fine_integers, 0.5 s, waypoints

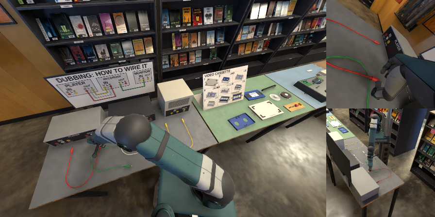R 228 630 24, 5 -1 -100, 21 98 0, 14, tips 17 26 106, 17 68 108, 6 43 74. Base. Head 6 52. Camera 15 181 750, 61 6 -79, 10 -100 0
22846,63009,2370,3334,30755,-110,1429,1739,2619,10646,1713,6752,10796,602,4344,7417,0,0,0,987,9066

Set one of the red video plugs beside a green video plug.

22779,62983,-14,2913,30589,-46,1414,1729,2598,10650,1700,6749,10786,570,4357,7386,11,0,6,987,9066
